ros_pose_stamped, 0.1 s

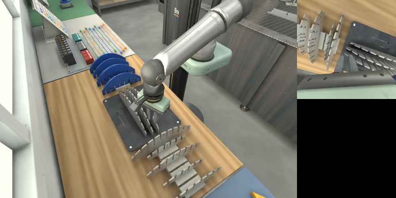R 338 -528 152, 0 0 -100, -91 -41 0, 16. Base. Camera 662 -721 674, -59 32 -74, 49 87 -2
pose: {position: {x: 0.3376, y: -0.5278, z: 0.1520}, orientation: {x: 0.841, y: -0.541, z: 0.002, w: 0.001}}
gripper: {position: 0.0157}
base: {forward: 0.0000, left: 0.0000, turn_left: 0.000}

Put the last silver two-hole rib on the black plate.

pose: {position: {x: 0.3690, y: -0.5206, z: 0.1508}, orientation: {x: 0.774, y: -0.633, z: 0.002, w: 0.001}}
